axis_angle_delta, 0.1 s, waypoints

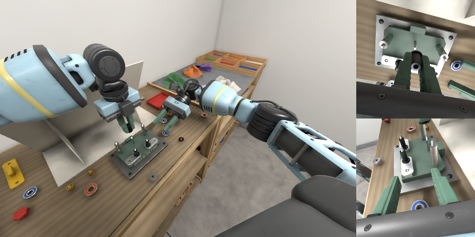R 565 -84 937, -44 82 -37, 88 47 0, 49. L 541 29 987, 0 0 -100, 52 -86 0, 14. Base. Camera 203 -28 1291, 71 -25 -66, -33 -94 0

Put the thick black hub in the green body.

right position: 0.0 0.0 0.1; rotation: -0.72 -0.54 -0.45 0.3
left position: 0.1 0.2 -1.6; gripper: 0.0
base: 0.0 0.0 0.0
